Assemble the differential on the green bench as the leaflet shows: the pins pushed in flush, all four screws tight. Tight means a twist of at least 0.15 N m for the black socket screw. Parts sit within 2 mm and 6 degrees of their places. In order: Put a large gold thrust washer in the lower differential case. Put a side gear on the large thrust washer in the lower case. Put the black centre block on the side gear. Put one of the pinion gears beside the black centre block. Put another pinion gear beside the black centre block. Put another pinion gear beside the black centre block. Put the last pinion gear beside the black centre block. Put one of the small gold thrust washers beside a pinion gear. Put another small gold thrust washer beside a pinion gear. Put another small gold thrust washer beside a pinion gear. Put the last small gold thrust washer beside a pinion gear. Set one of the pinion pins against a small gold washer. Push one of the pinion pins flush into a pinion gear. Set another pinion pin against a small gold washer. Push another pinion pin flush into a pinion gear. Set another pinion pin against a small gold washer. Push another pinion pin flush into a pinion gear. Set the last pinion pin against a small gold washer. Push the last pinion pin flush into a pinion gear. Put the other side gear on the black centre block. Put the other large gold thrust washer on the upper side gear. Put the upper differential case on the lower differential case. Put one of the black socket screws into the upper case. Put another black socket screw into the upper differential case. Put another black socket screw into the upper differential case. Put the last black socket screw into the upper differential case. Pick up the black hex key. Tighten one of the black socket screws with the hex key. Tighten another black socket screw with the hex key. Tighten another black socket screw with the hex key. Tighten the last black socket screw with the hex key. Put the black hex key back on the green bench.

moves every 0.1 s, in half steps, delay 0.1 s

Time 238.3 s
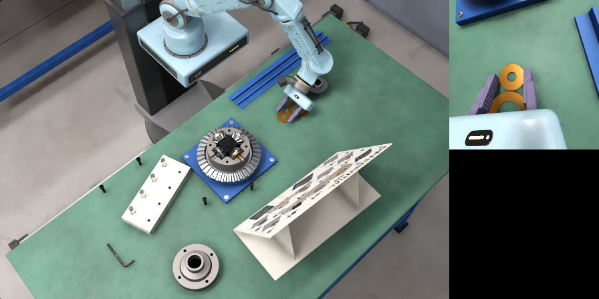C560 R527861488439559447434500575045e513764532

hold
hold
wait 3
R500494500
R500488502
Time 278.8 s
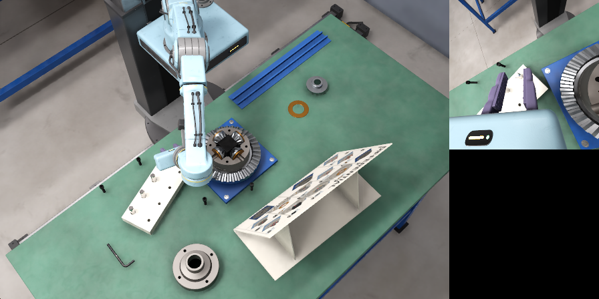C560 R443832440455558568587512547029e463783485

R476502502520478503503
R476506502520478503497
R476510502520478501500
R480524501516482501500
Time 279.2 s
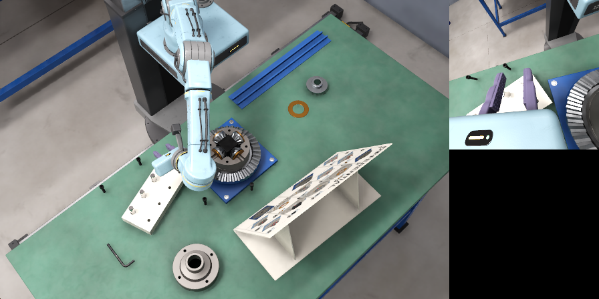C560 R438833441443547567578504563028e465785484

R486538497510490501500
R492540497504496500500
R498536500
R500528500
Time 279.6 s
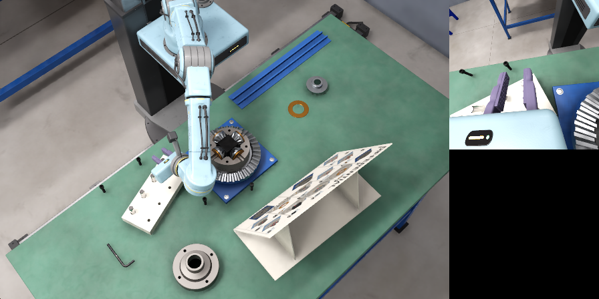C560 R435840441438542566573500568026e464789483

R500520498
R502510500
R502502500
hold
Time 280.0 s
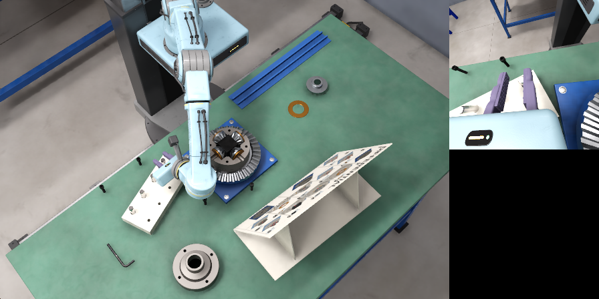C560 R435844441438542566573500568026e463790482

hold
R500506500e492502497
R500514498
R500516498
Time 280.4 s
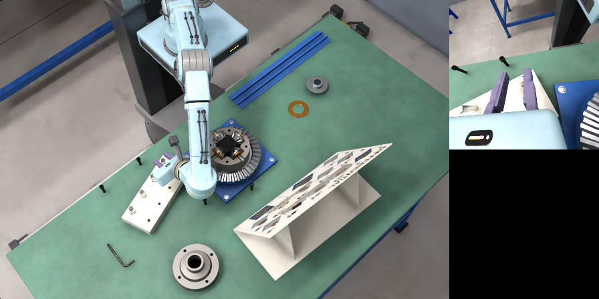C560 R435845441438542566573501568026e462791481

R500514500
R500514502
R502514500
R502514500
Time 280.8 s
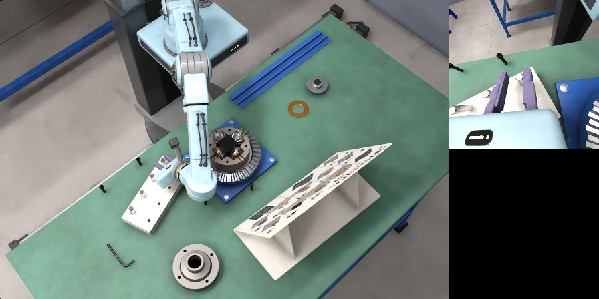C560 R435848441438542566573501568026e462793481

R502514500
hold
hold
hold
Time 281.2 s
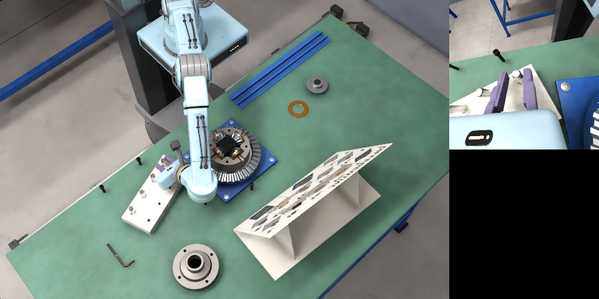C560 R436850440438542566573500568026e462794480

R500500498500500500493
R498502498
R496502498
hold
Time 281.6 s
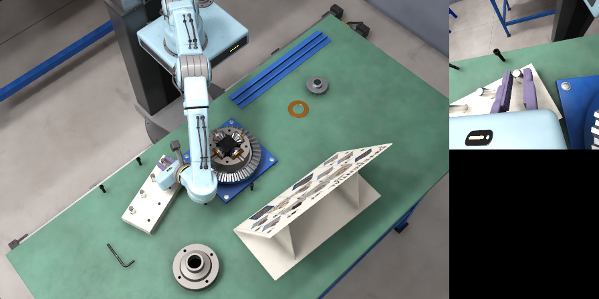C560 R435850440438542566573500568019e462794480

hold
R500502500500500500495
hold
hold
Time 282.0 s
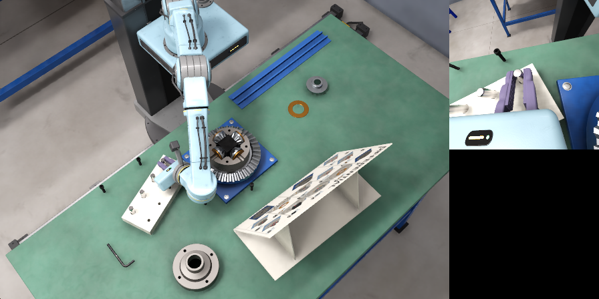C560 R435851440438542566573500568014e462795480

R500500500500500500495
hold
R500500500500500500494
hold
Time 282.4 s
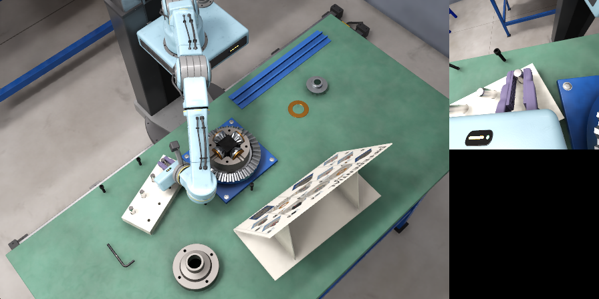C560 R435851440438542566573501568013e462795480

R500500500500500500504
hold
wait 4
R498494500
R498486500
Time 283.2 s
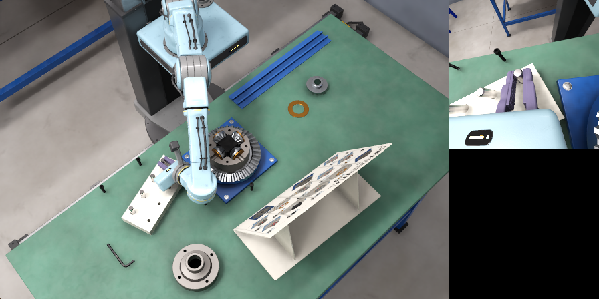C560 R435851440438542566573500568013e462795480

R500478500
R500474498
R498468498
R498464498
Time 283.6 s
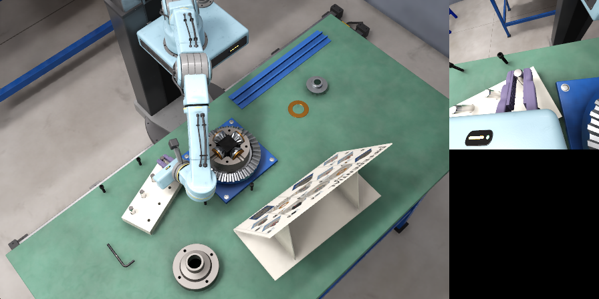C560 R435846440438543566573500568013e463792481

R500464498
R504466502498500498500
R508468507494500496500
R509470509491500491500
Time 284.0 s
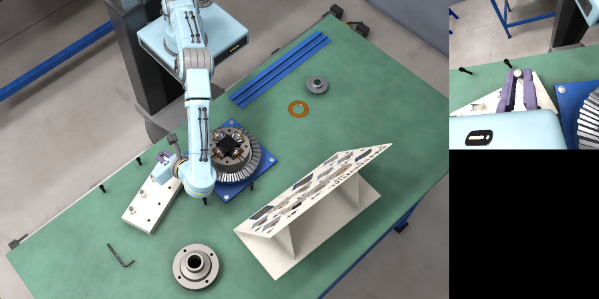C560 R435838440438544565573501568013e463786484

R511476513487500487500e473446520
R515482517483502485500
R517486519481502483500
R521488519479502481500
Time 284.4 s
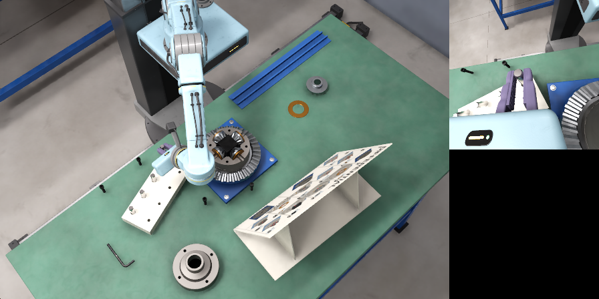C560 R438833443444557560573501568013e457774489

R521488519477502480500
R521488519477502478500
R519486519477502478500
R519484519477502478500e459444541
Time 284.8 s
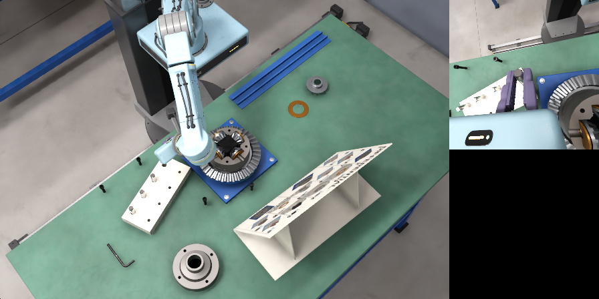C560 R443831447454574550574501567013e450761497

R523484520477502478500
R523488520477502478500
R525488518475500478500
R525490514475500478500
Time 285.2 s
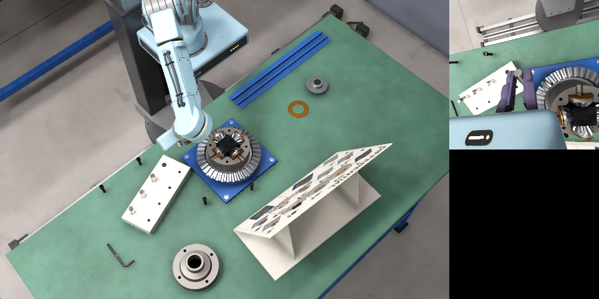C560 R448828452468588536575501566013e443750507

R525494514477502478500
R525500516477502478500
R525500516477500480500
R527500516477500480500
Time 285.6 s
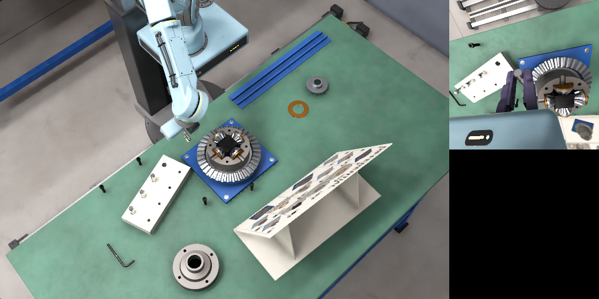C560 R453827455483597519575500566013e439742517

R527500516477500478500
R525502516475500478500
R525502516475500478500
R525502516477500478500
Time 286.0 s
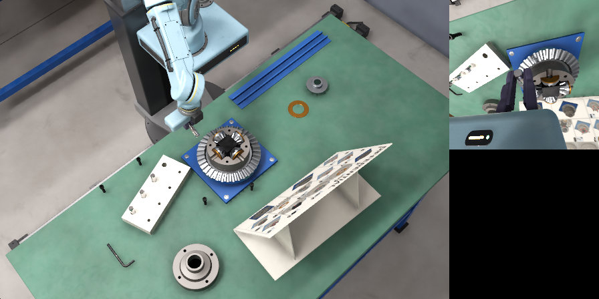C560 R459828458499600501575500566013e436736527

R525502516477500478500
R523502518477500480500
R525502518475500480500
R525502516477500478500
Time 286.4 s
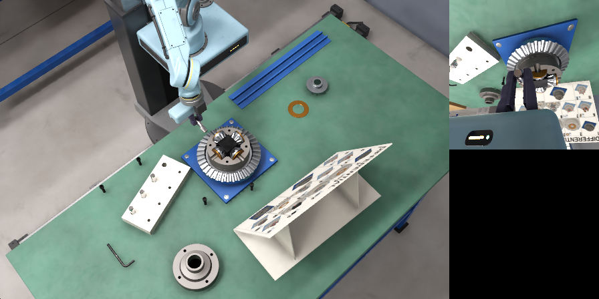C560 R465828462514598483575500566013e435732535

R523504514479500481500
R519508509483500485500
R514520505489500489500
R508532503
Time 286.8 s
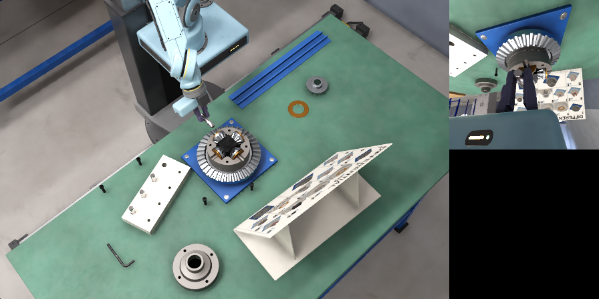C560 R470830465526592470576500566013e432731538

R504532498498500498500
R502526498
R500518498
R502512498
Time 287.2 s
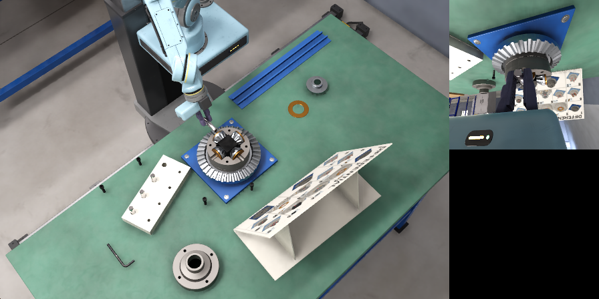C560 R471836464528591468576500566013e431733534

R502506498
R500502500
hold
hold
hold
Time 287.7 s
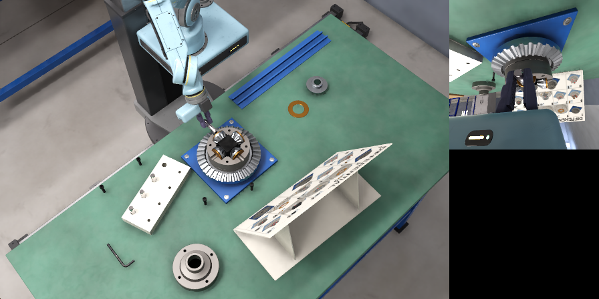C560 R471838464528591468576500566013e432734533

R500502500
R500506498
R502508498
R502508500
R502510500
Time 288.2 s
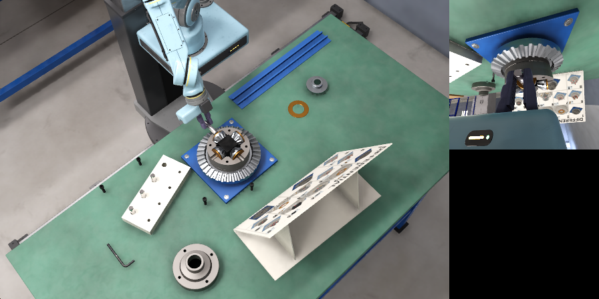C560 R471839464528591468576500565013e432734532

R502510498
R502508498
R500506500
R500506500
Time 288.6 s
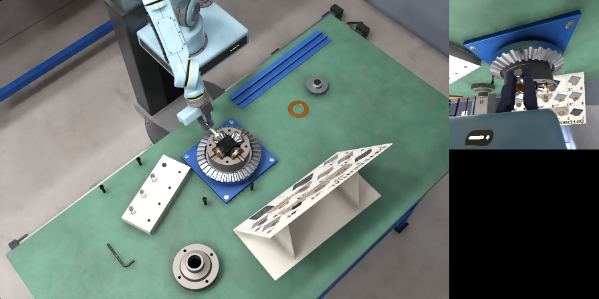C560 R471841464528591468576500566013e432735530

R500506498
hold
R502504496
R504504496
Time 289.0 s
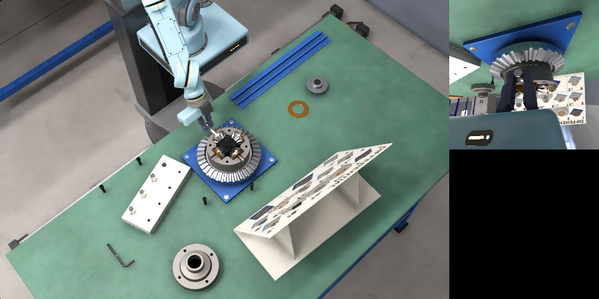C560 R472842463528590468575500566013e432735529

R504504496
R504504496
R504504494
hold
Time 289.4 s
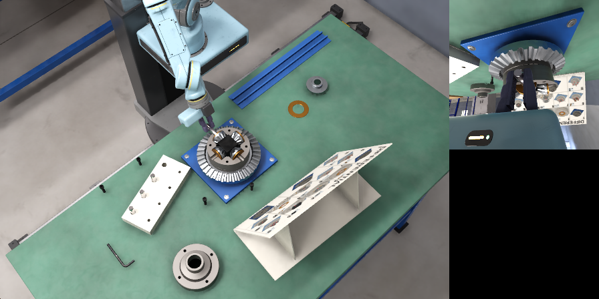C560 R472842463528591468576500566013e433736529

R502502496
R502502494
R502502494
R502502494
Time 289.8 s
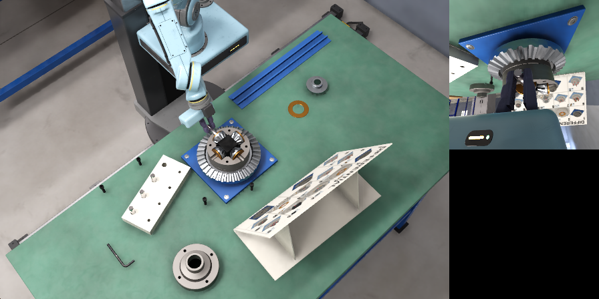C560 R473842462528591468575500566013e433736528

R500502500
hold
hold
hold
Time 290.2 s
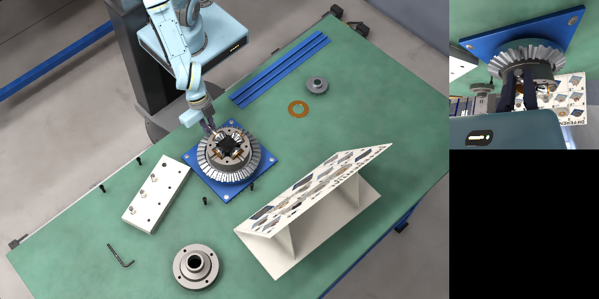C560 R473842462528591468576500566013e433736528

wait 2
R498502500
R496502500504500504500
R496502500506500506500
R498502500508500507500
R496502502508500505500
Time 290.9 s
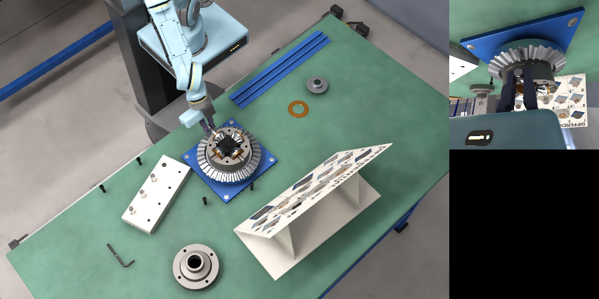C560 R473842462526592470575500566013e434736528

R496502502506502504500
R498502500506502504500
R500502498504500504500
R500502496
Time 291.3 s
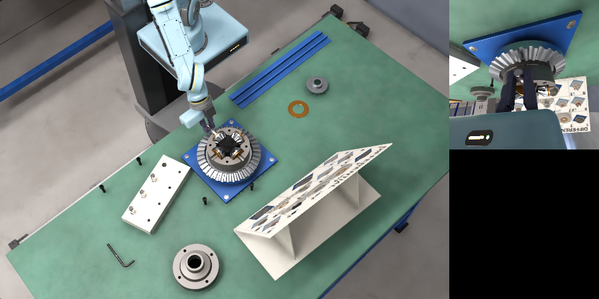C560 R472842462523594474575500566013e436736528

R500502496
R500502496
R502502496
R502502496
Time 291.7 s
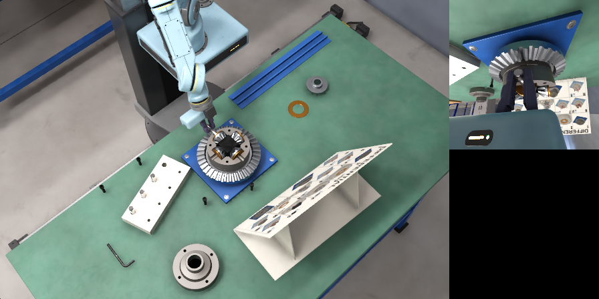C560 R473842462523594474575500566013e437736527

R502502496
R502502494
R504502494
hold
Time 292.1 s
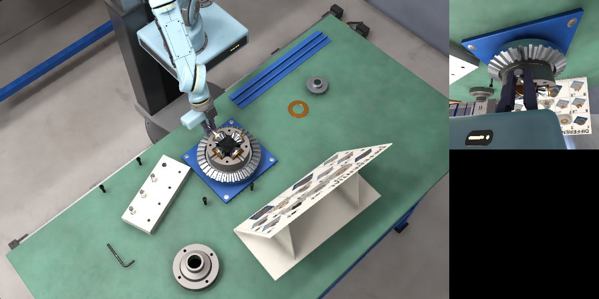C560 R473842461523594474575500566013e437736527

R502504496
R502504496498500498500
R502504494
hold
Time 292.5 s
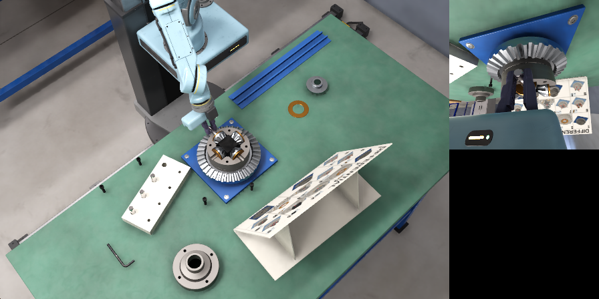C560 R474842461523594473575500566013e437736527

hold
R500500500
R500502500
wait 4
R500502500500500500514
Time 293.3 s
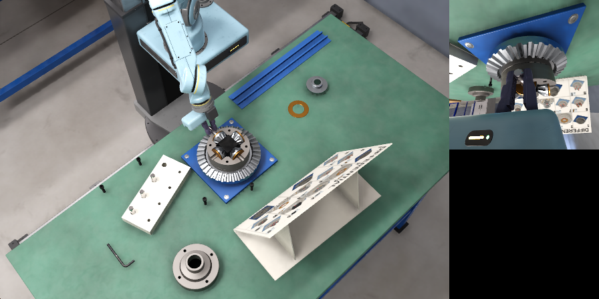C560 R474842461523593473575500566013e437736527

R500504500500500500506
R500502500
hold
R500500500500500500503
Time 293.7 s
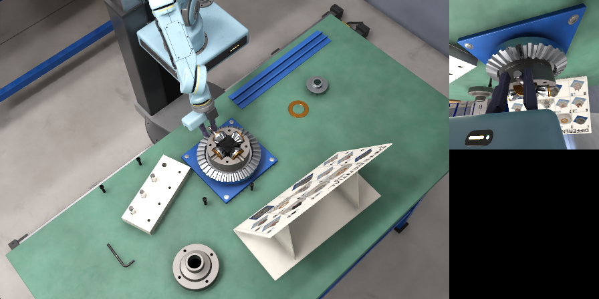C560 R474842461523593473575500566019e437736526

R502500502
R504498502
R502498502
hold
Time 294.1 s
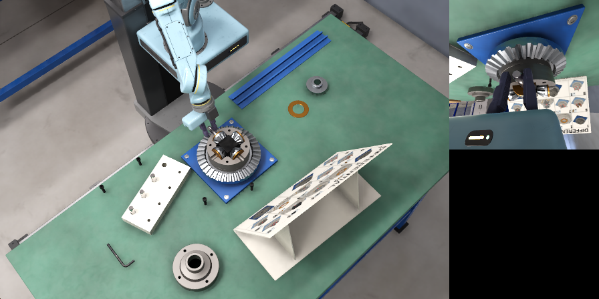C560 R474842461523593473575500566023e438736527

hold
hold
R498500504504500502500
R496500506506500506500
R493500508507500509500
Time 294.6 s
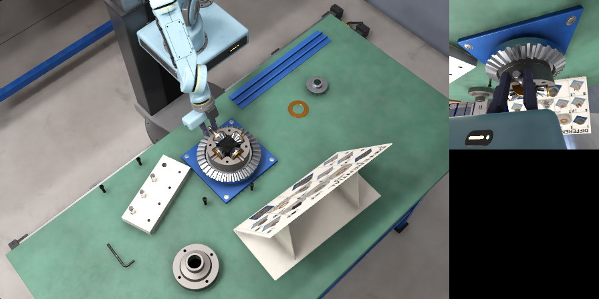C560 R474842461523594474575500566023e438736527

R491500511511500509500
R489502513513500509500
R489502513511500511500
R489500513511500511500
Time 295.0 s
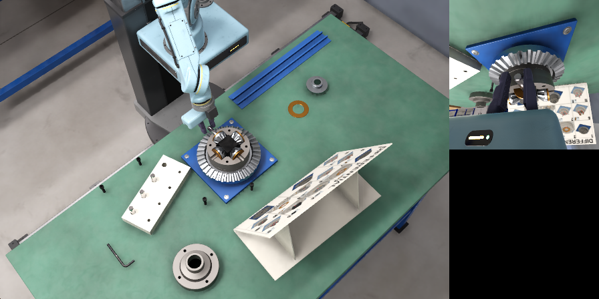C560 R472842464517597482575499566023e440736527

R487500511511500511491
R487502507511500511500
R492502501513500511485
R492502495511500511500
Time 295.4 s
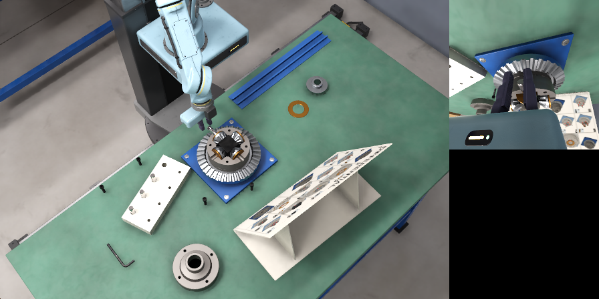C560 R470842466509599490575500566014e443736527

R492502495511500511494
R494500498509500509500
R496500498506500506500
hold
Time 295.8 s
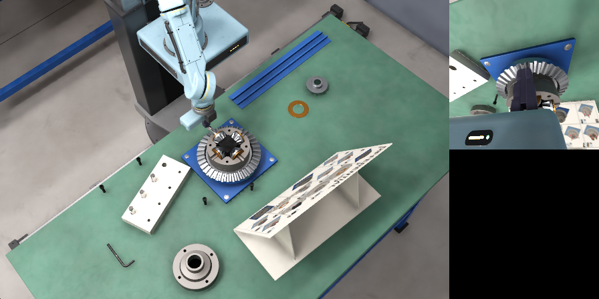C560 R468842465501600499576500566000e445738523

hold
hold
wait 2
R500500498
R502500496
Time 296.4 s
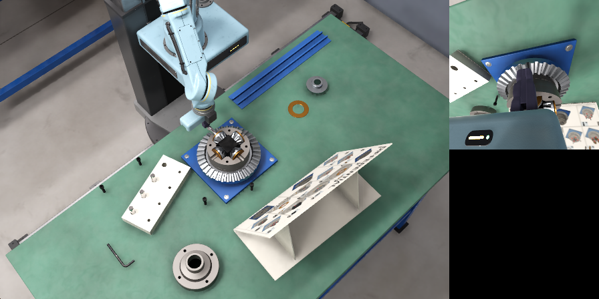C560 R468842465500600499575501566000e445738523

R504498494
R506498494
R507500492
R507502492
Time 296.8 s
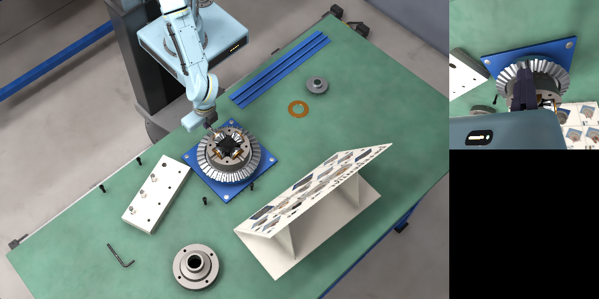C560 R469842464500600500575501566000e446739522

R507500492
R507500492
R507502492
R506502494
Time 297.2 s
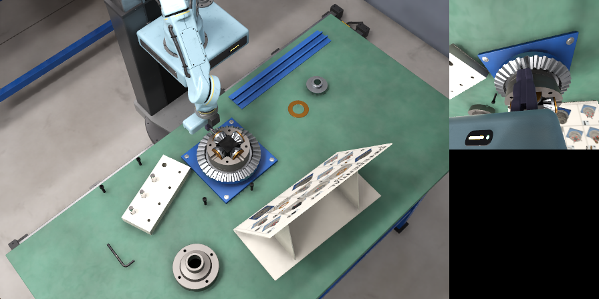C560 R471842462500600499575501566000e446740521

R504502496
R502500496
R502500496
R504500496
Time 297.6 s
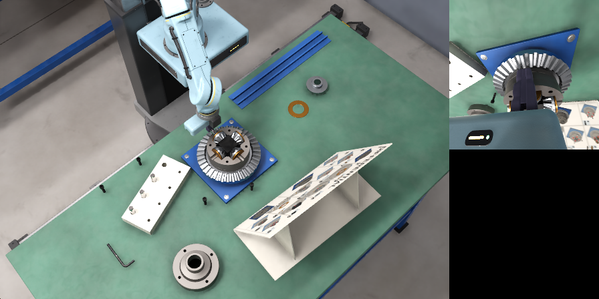C560 R471842461500600499575501566000e447740520

R504500494
hold
R502500496
hold
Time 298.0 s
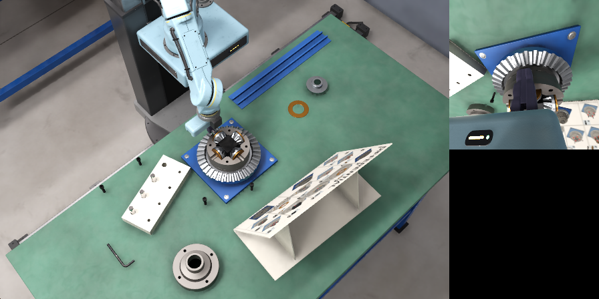C560 R472842460500600499575501566000e447741519

R502500498
R502500496
R504500496
R502500496
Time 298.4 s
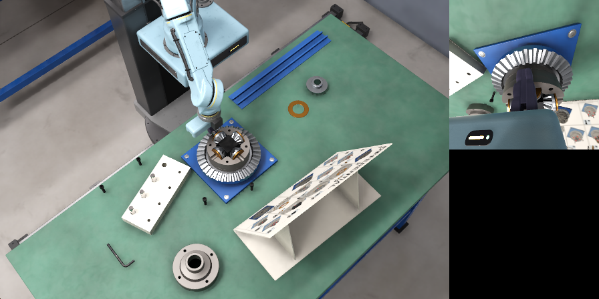C560 R472843460500600500575501566000e447741519

R502500496
R504500496
R504500496
R502502494
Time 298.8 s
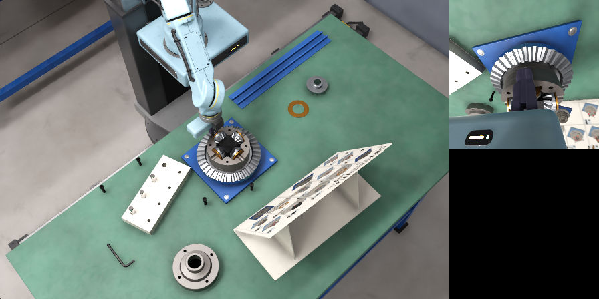C560 R473842459500600500575501566000e448741518

hold
R502500496
hold
hold
R498498502500500500497
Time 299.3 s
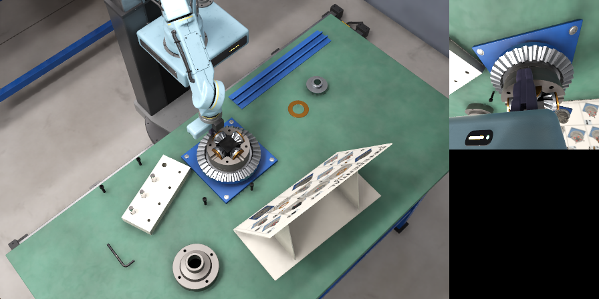C560 R473843459500600500575500566000e448742518

R493492508500500500504
R491480511
R493468508500500498516
R498458502
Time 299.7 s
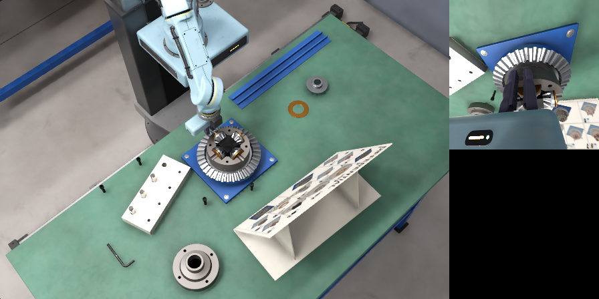C560 R472839460500600500575500566012e447740520

R500454496500500500513
R507454488
R512458477500500500508
R514468465
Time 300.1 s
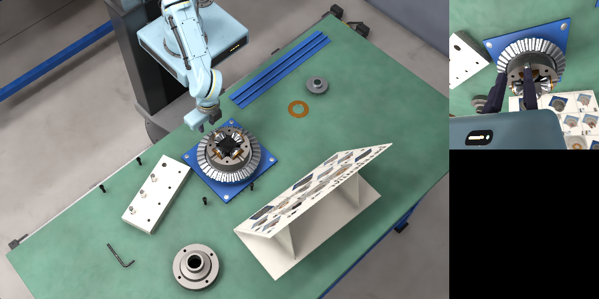C560 R473828458500600500575500566035e447738524

R515478461500500500504
R515484463
R514486469
R510492475
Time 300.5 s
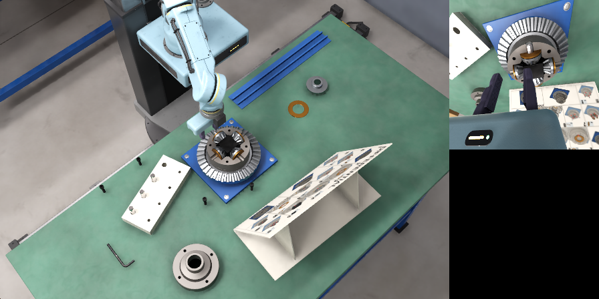C560 R476824450500600500575500566039e449741519

R507494482
hold
R500500498500500500504
hold
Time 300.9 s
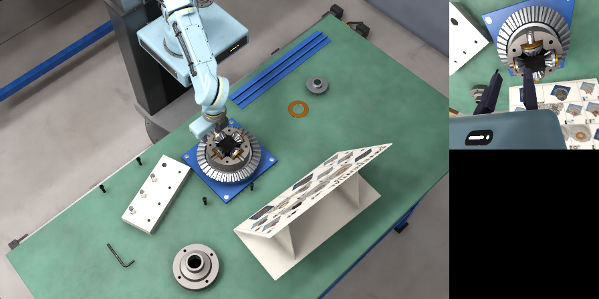C560 R477823447500600500575500566042e449742518

R500500500
hold
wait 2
R500500500500500500503
R500500500500500500503
